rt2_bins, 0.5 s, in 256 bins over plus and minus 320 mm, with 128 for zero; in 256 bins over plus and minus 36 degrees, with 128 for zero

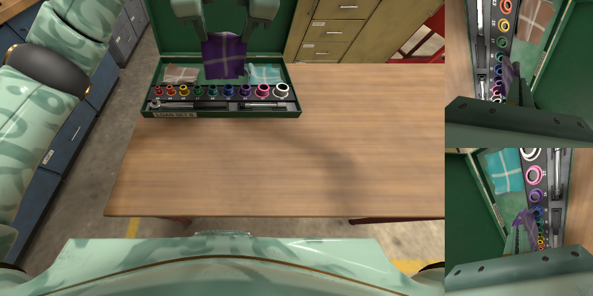R 620 -61 200, 40 14 -91, -92 0 -40, 3. L 620 49 203, 40 -14 -91, 91 0 40, 4. Base. Head 0 60. Camera 187 0 383, 50 0 -87, 0 -100 0

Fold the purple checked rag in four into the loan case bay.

0 145 130 127 128 102 129 241 145 129 125 128 102 128 255 128 128 128 128 128
